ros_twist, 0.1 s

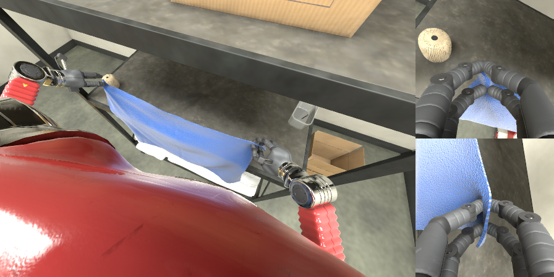R 359 -55 1006, 60 56 -58, 72 -6 69, 0, tips 18 -6 147, 18 7 147, -18 6 147, -18 -5 147. L 364 725 1028, 76 -3 -65, 21 -93 29, 0, tips 18 3 146, 18 -6 147, -18 -4 147, -18 12 145. Head 25 63. Camera 70 27 1515, 41 19 -89, 42 -91 0

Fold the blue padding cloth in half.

right_twist: {linear: {x: -0.061, y: 0.001, z: -0.064}, angular: {x: -0.13, y: 0.52, z: -0.24}}
right_gripper: {position: 0.000}
right_thumb: {thumb_x: 0.000, thumb_y: 0.000, thumb_z: 0.000}
right_index: {index_x: 0.000, index_y: 0.000, index_z: 0.000}
right_middle: {middle_x: 0.000, middle_y: 0.000, middle_z: 0.000}
right_ring: {ring_x: 0.000, ring_y: 0.000, ring_z: 0.000}
left_twist: {linear: {x: -0.065, y: 0.006, z: -0.075}, angular: {x: -0.35, y: 0.23, z: 0.27}}
left_gripper: {position: 0.000}
left_thumb: {thumb_x: 0.000, thumb_y: 0.000, thumb_z: 0.000}
left_index: {index_x: 0.000, index_y: 0.000, index_z: 0.000}
left_middle: {middle_x: 0.000, middle_y: 0.000, middle_z: 0.000}
left_ring: {ring_x: 0.000, ring_y: 0.000, ring_z: 0.000}
head: {pan: 0.00, tilt: 0.00}
